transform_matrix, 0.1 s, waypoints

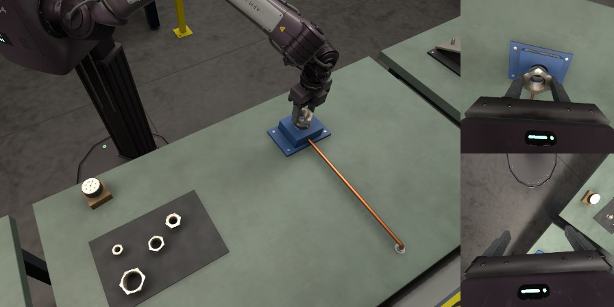R 375 25 1197, 0 0 -100, 0 100 0, 110. L -43 775 946, 0 -1 -100, -84 55 0, 52. Base. Camera 598 789 1642, -52 -20 -83, -35 94 0
right matrix: -1.000 0.000 -0.001 0.375 0.000 1.000 -0.001 0.025 0.001 -0.001 -1.000 1.197; gripper: 0.110
left matrix: -0.547 -0.837 0.000 -0.043 -0.837 0.547 -0.005 0.775 0.005 -0.003 -1.000 0.946; gripper: 0.052
base: 0.000 0.000 0.000

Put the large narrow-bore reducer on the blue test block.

right matrix: -1.000 0.000 0.000 0.375 0.000 1.000 0.000 0.024 0.000 0.000 -1.000 1.197
left matrix: -0.546 -0.838 -0.003 -0.045 -0.838 0.546 -0.003 0.776 0.004 0.000 -1.000 0.943; gripper: 0.042
base: 0.000 0.000 -0.001
